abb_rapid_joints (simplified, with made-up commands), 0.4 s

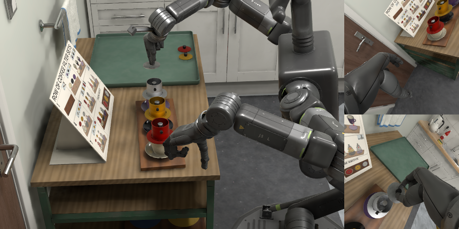R joints 127 21 -110 85 84 -103 118, 576 -162 217, 0 0 -100, 47 -88 0, 4, tips 15 33 124, 16 58 125, 6 45 62, -11 43 56, -22 42 51. L joints 67 113 -38 119 115 -65 -6, 353 426 240, 0 -1 -100, -94 35 0, 80, tips 15 1 125, 24 -95 126, 6 -94 125, -10 -40 66, -21 -39 60. Torso joints 181. Base. Camera 192 1485 1099, 15 -82 -56, -99 -17 -2
T_ROB_R: MoveAbsJ [127.5,21.3,-109.6,85.1,84.2,-102.6,118.0], v10, fine, tool0;
T_ROB_R: g_MoveTo 3.9;
T_ROB_R: Set_thumb [15.3,32.7,123.6];
T_ROB_R: Set_index [15.8,58.0,125.2];
T_ROB_R: Set_middle [6.5,45.2,62.5];
T_ROB_R: Set_ring [-10.5,42.7,55.9];
T_ROB_R: Set_little [-22.0,41.7,50.8];
T_ROB_L: MoveAbsJ [67.1,112.6,-38.5,119.4,115.1,-64.9,-6.2], v10, fine, tool0;
T_ROB_L: g_MoveTo 80.3;
T_ROB_L: Set_thumb [14.8,0.9,124.5];
T_ROB_L: Set_index [24.1,-94.6,125.6];
T_ROB_L: Set_middle [6.4,-94.4,125.4];
T_ROB_L: Set_ring [-9.7,-39.9,66.0];
T_ROB_L: Set_little [-20.9,-38.7,59.7];
Set_torso [181.1];
Set_base [0.0,0.0,0.0];

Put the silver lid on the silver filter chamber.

T_ROB_R: MoveAbsJ [124.3,18.8,-108.8,88.8,83.2,-101.7,123.5], v150, fine, tool0;
T_ROB_R: g_MoveTo 0.0;
T_ROB_R: Set_thumb [15.9,44.1,119.9];
T_ROB_R: Set_index [16.9,48.5,122.0];
T_ROB_R: Set_middle [6.4,44.6,63.0];
T_ROB_R: Set_ring [-10.8,42.9,55.7];
T_ROB_R: Set_little [-21.5,41.7,50.7];
T_ROB_L: MoveAbsJ [67.1,112.6,-38.4,119.5,115.1,-65.0,-6.0], v10, fine, tool0;
T_ROB_L: g_MoveTo 80.8;
T_ROB_L: Set_thumb [14.9,1.6,124.4];
T_ROB_L: Set_index [24.0,-94.1,125.6];
T_ROB_L: Set_middle [6.3,-94.5,125.4];
T_ROB_L: Set_little [-20.7,-38.7,59.9];
Set_base [0.0,-0.2,0.0];
